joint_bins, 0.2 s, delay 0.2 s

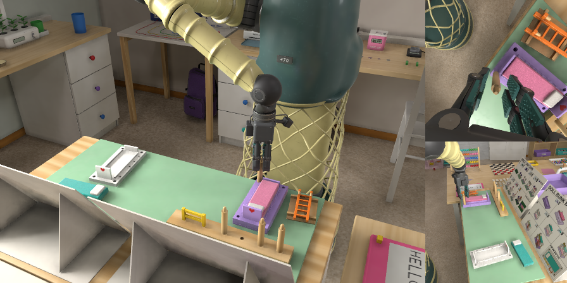R joints 112 15 60 111 103 61 -28, 615 94 107, 0 0 -100, 91 41 0, 36. Torso joints 605. Camera 1536 445 774, -74 -42 -52, -49 87 -1

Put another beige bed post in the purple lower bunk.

130 126 132 119 136 134 128 81 128
